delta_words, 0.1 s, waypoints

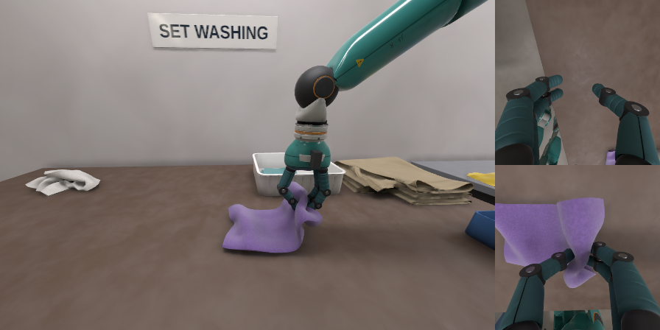R 120 208 317, 0 100 0, 100 0 5, 7, tips 0 -12 143, 12 12 146, -12 13 146. L -524 64 103, -15 98 13, 14 -11 98, 44, tips 0 31 145, 12 -30 147, -12 -30 147. Base. Head -42 20. Camera 282, 0 34 94, 100 0 0

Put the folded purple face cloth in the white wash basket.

R right 23 down 19 away 2 tipaway 0 close 7t500508497i500493497m500492497 L down 1 tipaway 0 open 1t500500500i500501500m500500500 B500500500
